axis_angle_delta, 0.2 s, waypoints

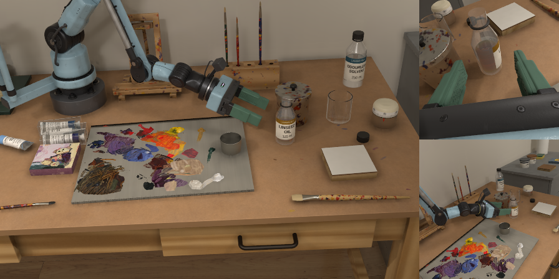R 521 195 81, 83 42 -36, 45 -89 0, 67. Camera 1205 -619 753, -60 56 -58, 71 70 -6

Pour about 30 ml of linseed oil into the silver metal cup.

position: 0.4 0.6 -0.5; rotation: 0.30 -0.86 -0.41 1.2
